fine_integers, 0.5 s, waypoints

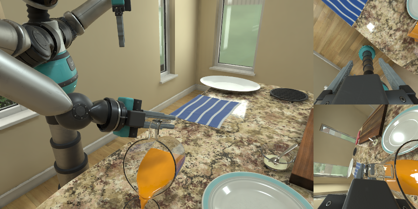R 377 -343 220, 84 38 -39, -22 -42 -88, 10. L 269 4 365, 0 0 -100, 0 -100 0, 80. Camera 299 -811 488, 9 90 -42, 99 -12 -3
37746,-34300,22027,-19138,8610,-9124,962,26862,430,36547,31416,16,-1,8000

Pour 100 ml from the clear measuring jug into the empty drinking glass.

37558,-34583,22394,-18908,8612,-9111,0,26836,444,36552,31414,16,1,8000
